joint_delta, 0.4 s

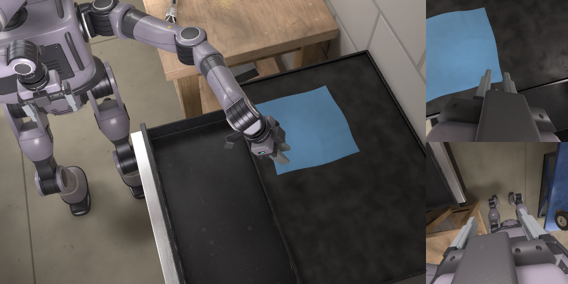R joints 125 -2 -88 80 -56 97 -95, 336 63 1140, 0 0 -100, 0 -100 0, 94. L joints 99 47 -90 40 62 -85 58, 583 606 1034, 17 48 -86, 92 -40 -4, 27. Torso joints 355. Camera 1153 314 2187, -50 10 -86, 27 96 -5

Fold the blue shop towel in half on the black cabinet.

R501500501501500500501500 L454456503431490540527500
